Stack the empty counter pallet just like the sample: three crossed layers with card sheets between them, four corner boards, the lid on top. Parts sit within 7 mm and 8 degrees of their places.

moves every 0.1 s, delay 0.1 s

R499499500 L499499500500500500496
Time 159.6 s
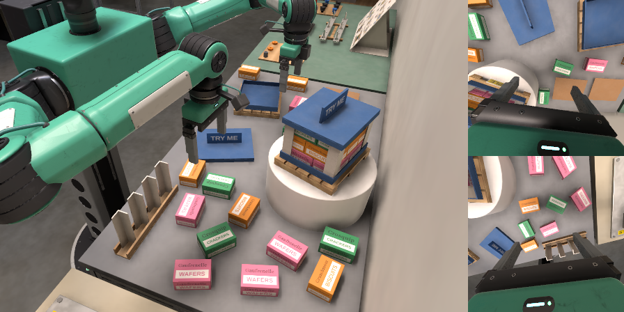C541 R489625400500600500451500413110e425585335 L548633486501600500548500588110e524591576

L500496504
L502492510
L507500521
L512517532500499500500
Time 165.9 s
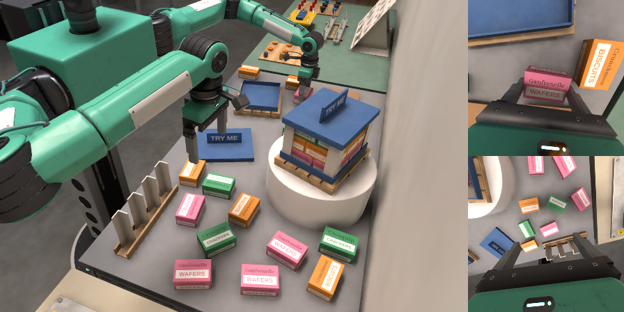C541 R490625400500600500451499413110e425585335 L577686560500600500543500590085e499612609

L474463498500522500500
L462469498500530500500
L455476497500533500500
L451484497500534500500e470508515
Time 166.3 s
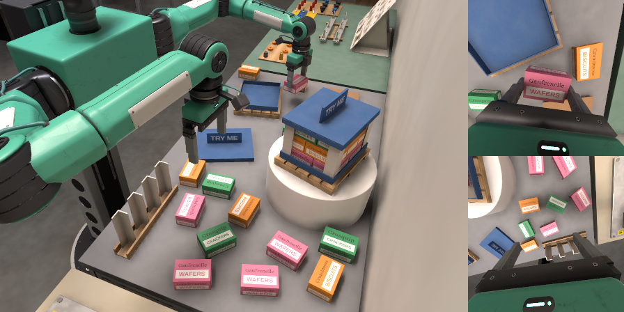C541 R489625400500600500451500413110e425585335 L565673559501600500571500570085e491612614

Re501503500 L449489496500534500500e469511515
L449491496500533500500e469511513
L449492496500533501500
L451495496500531501500
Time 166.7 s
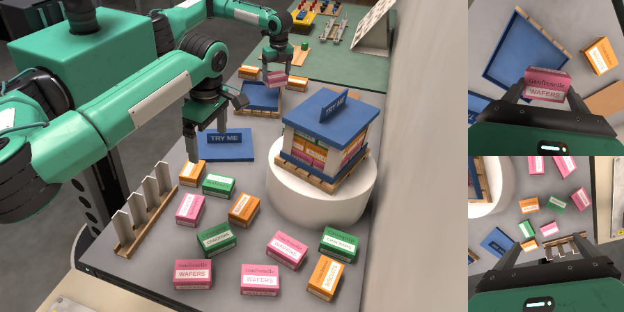C541 R489625400500600500451500413110e425585335 L544668558501600500596499527085e476616621

L458496497500527501500
L466498497500521501500
L473501498500516500500
L483502498500509500500
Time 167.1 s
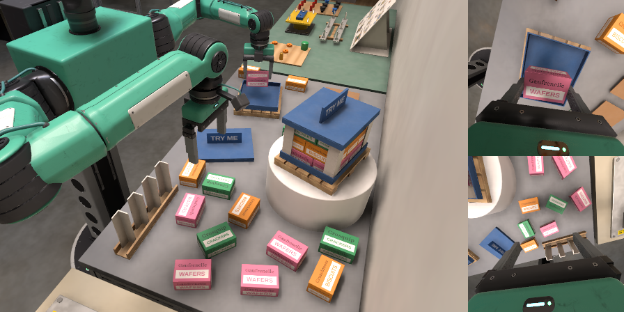C541 R489625400500600500451500413110e425585335 L527667556501600500599499490085e464619625

L492502499
L497502500500501501500e502503499
hold
L499499499
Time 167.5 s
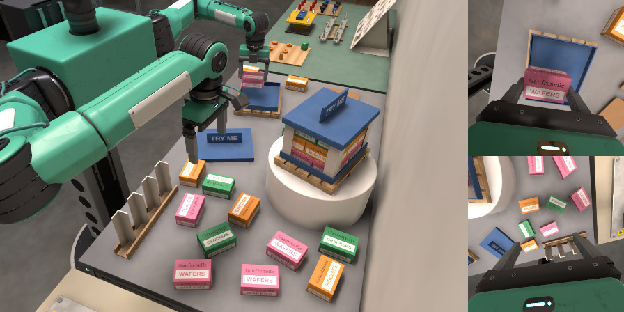C541 R489625400500600500451499413110e425585335 L524668556500600500599500484085e461620626

L499499499
hold
hold
L498500498500500499500
L497501497
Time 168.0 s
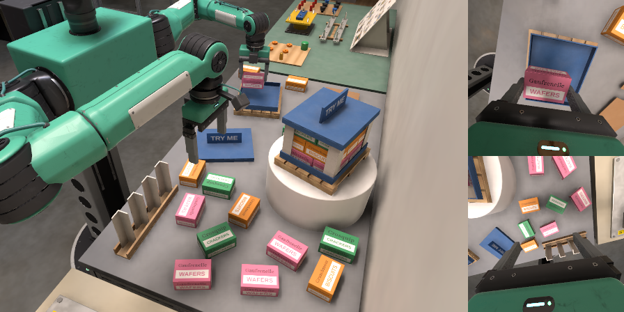C541 R489625400500600500451499413110e425585335 L524669556500600500599500484085e462620626

L497503498
L498506499
L499516499
L499523499
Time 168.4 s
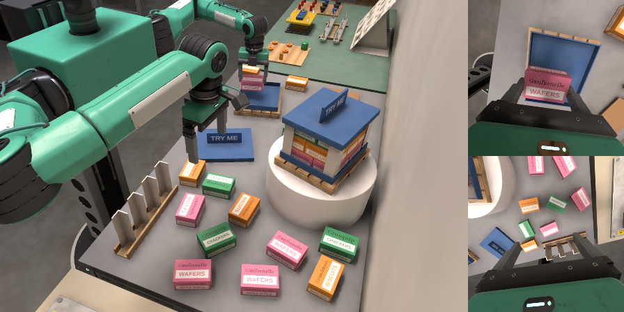C541 R489625400500600500451500413110e425585335 L524672556501600500599499484085e461620626

L499521499
L499515500
L499508500
L499504499
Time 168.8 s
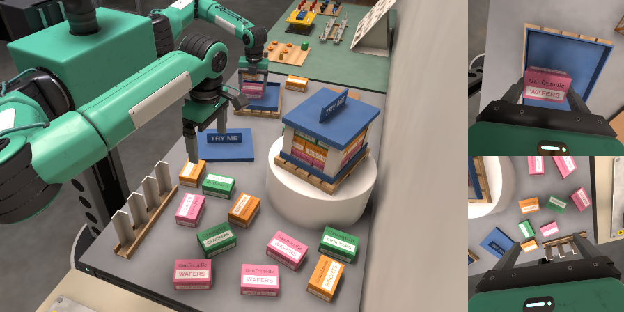C541 R489625400500600500451499413110e425585335 L524680556501600500599499484085e462618626

hold
hold
L499500500499499499500
hold
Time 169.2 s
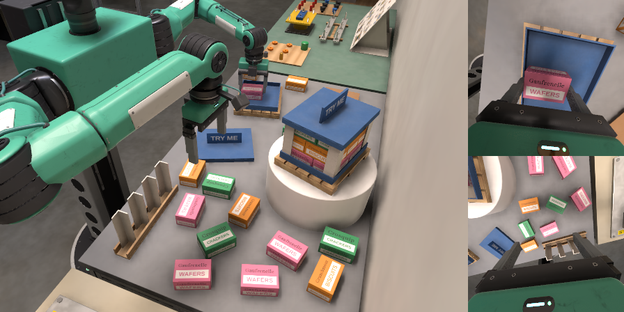C541 R489625400500600500451500413110e425585335 L524681555500600500599500484085e462618626

hold
L499499500500500500500
hold
hold
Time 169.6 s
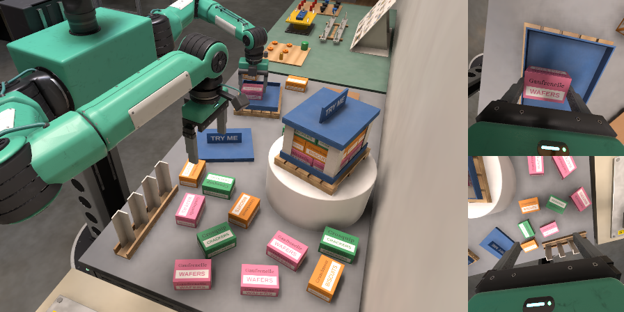C541 R489625400500600500451499413110e425585335 L524681556501600500599500485085e462618626

hold
L499499500500500499522
hold
L499499499500500500500
hold
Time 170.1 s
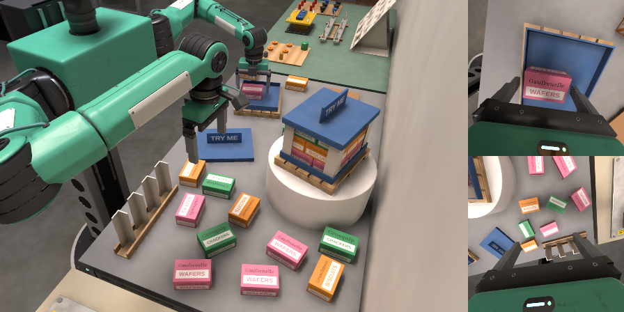C541 R489625400500600500451499413110e425585335 L524681556501600500599499485107e462618626

R498499499 L498498499
R494496490 L498490496500499500500
R488491477 L497480490500497500500
R481490463 L494482473500493499500
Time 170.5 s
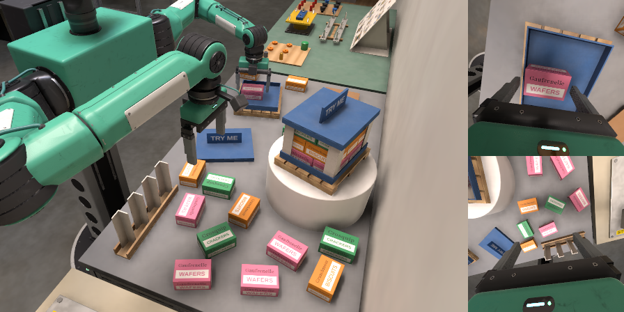C541 R488624398500600499451499413110e424585334 L524678554501600500599499486107e462618626

R476490453 L491491454500488499500
R474491447e455506482 L490497444500485500500
R475491447e455505485 L490499441500484501500
R476491451499501500500e459507488 L490499441500484500500
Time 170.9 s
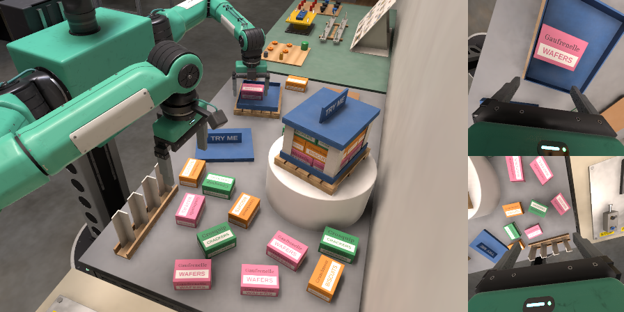C541 R478620377500600500451500413110e406588326 L520675534501600500600499505107e478615621

R478491457e465507491 L489498441499484500500
R481493464e472506494 L489498441499483500500
R485494471 L488499441499483500500
R491497482 L487499441499484500500e554488442
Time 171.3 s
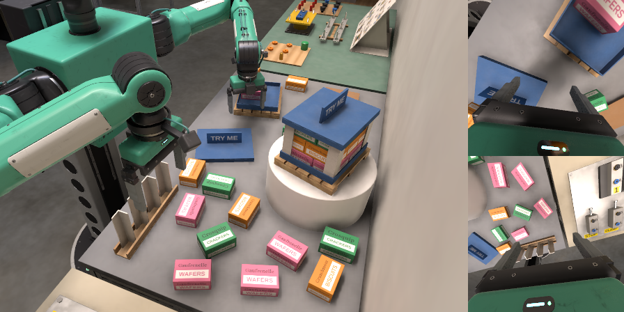C541 R469617359500600500451500413110e390591322 L515675508501600500596499529107e505611604

L486499442499484500500
R499499500 L484498443500483500500
L482499443500483500500
L481499443499484500500
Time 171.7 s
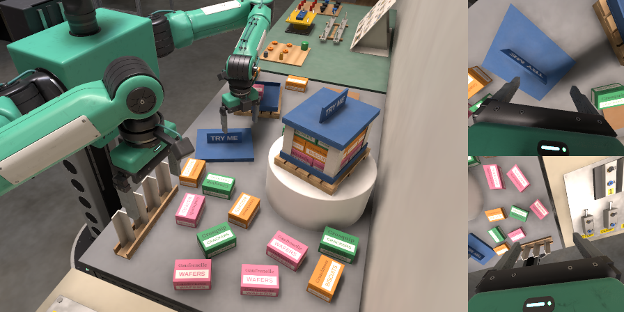C541 R468617356500600500451500413110e387592322 L508674482501600501585499552107e527606576

L479499444499484500500e523496431
L478498445499484500500e516496429
L477498445499484500500e511497432
L475499446499483500500
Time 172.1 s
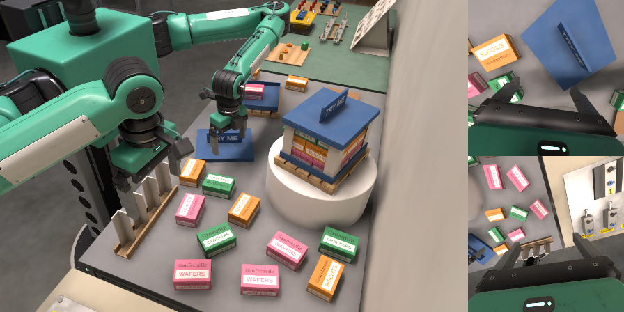C541 R468617356500600499451499413110e387592322 L499674457501600500570499571107e537605544

L474499446499483500500
L473499447499484500500
L473499448499484500500
L474499450499485500500e487500442
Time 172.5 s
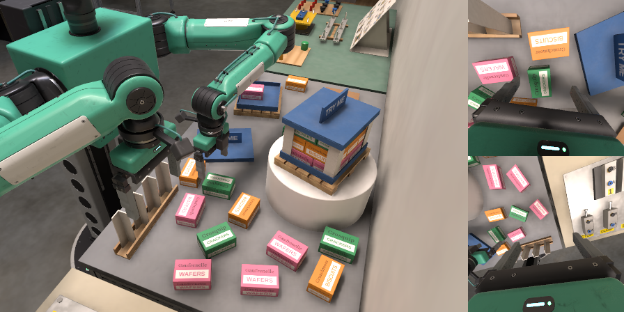C541 R468617356500600500451499413110e387592322 L488674436501600500553499585107e537605514

L476498453499486500500e485500448
L480498460499487499500
L483500467499489500500
L488504477499492500500
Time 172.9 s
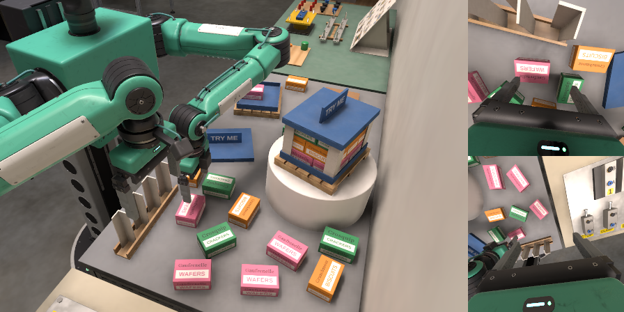C541 R467617356500600500451500413110e387592322 L476674413501600501531499595107e531605490

L493508486499495500500
L497508494
L499505499
hold
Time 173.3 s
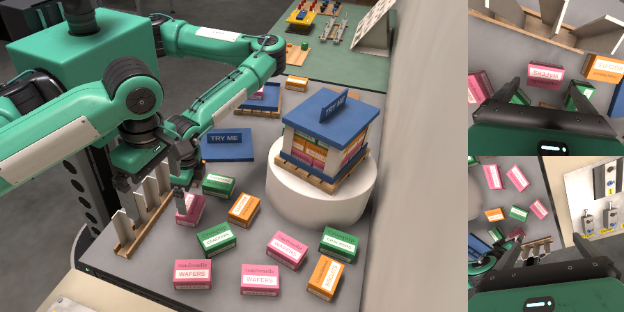C541 R468617356500600500451500413110e387592322 L473677407501600500525500597107e527608482

hold
hold
L500500501
hold
R499498502 L501500502
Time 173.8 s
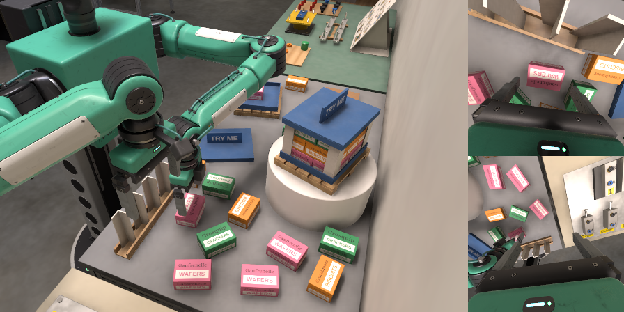C541 R468617356500600500451500413110e387592322 L473678407501600500525500597107e527608482

R499498503 L501500503
hold
hold
hold
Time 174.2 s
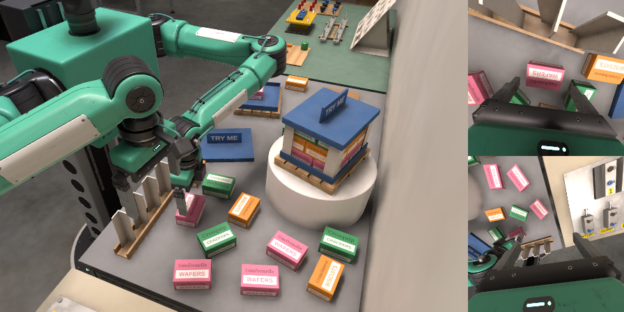C541 R467616356500600500451500413110e387592322 L474678408501600500525500597107e527609483

L498508500500499500495
L497517499
L498519500
L499517500
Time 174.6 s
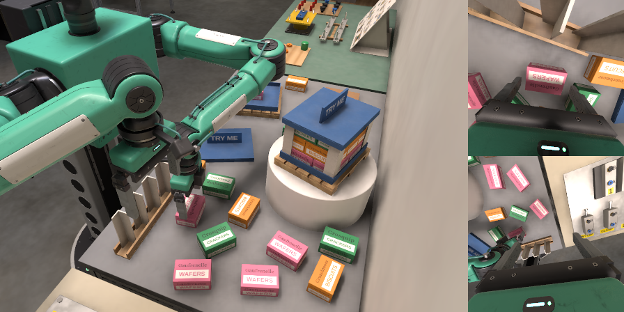C541 R467616356500600500451500413110e387592322 L473683407501600500524500597102e527611482

L499513501e499506498
L499510501e499504498
L500505501
hold
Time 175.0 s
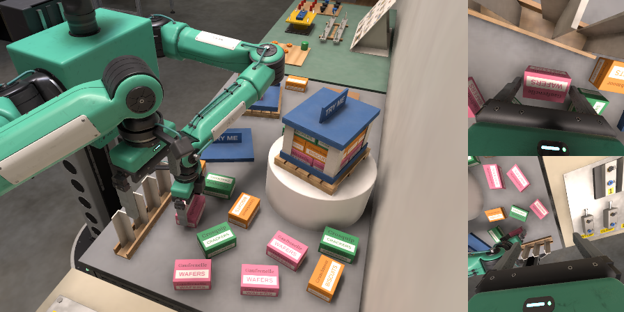C541 R467617356500600500451500413110e387592322 L473689407501600500524500597102e527614481

hold
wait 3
L499498501
hold
hold
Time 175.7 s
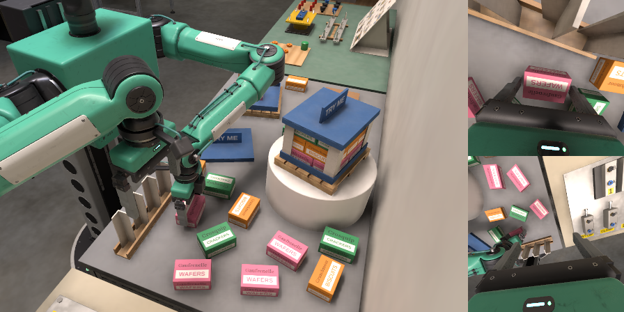C541 R467616356500600500451500413110e387592322 L473689407501600500524500597102e527614481

hold
L500499502499500500477
hold
hold
hold
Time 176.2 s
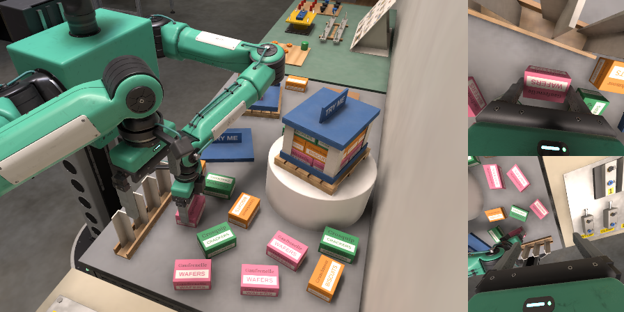C541 R467616356500600500451500413110e387592322 L473688407501600499524501597085e527614481

L500492502
L501477504500500500491
L506467513500504500500
L514465528500511500500
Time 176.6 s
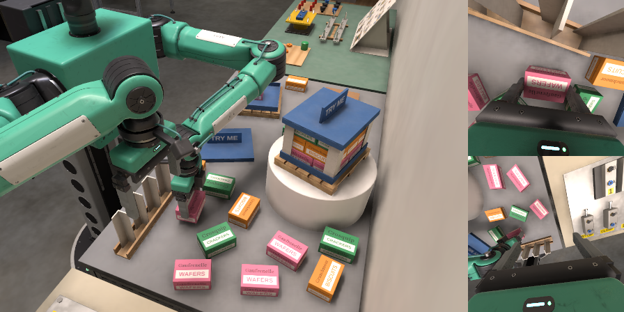C541 R467617356500600500451500413110e387592322 L474682408501600499525501597084e527612482

L523471542501516500500e518481545
L527480551501518500500e518486554
L529489554501518500500e516492560
L530494554501518500500e512497562
